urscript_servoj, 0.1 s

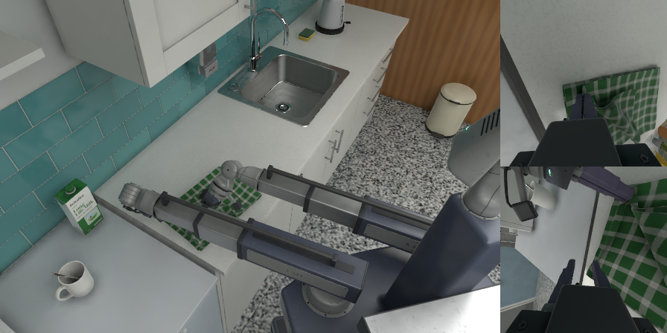R joints -52 135 136 43 -73 0, 377 515 72, -34 63 -69, 58 -44 -69, 32. L joints 54 117 117 27 -95 -16, 498 602 25, 30 -34 -89, 52 -72 46, 3. Torso joints 658. Camera -328 482 1123, 66 -15 -74, -22 -98 0
servoj([-0.9158, 0.135, 0.136, 0.7588, -1.2729, -0.0006]) # right
rq_move(155) # right
servoj([0.9376, 0.117, 0.117, 0.4649, -1.6663, -0.2758]) # left
rq_move(246) # left
set_torso([0.658])

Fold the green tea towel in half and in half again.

servoj([-0.8764, 0.130, 0.130, 0.7485, -1.2304, -0.1621]) # right
rq_move(254) # left
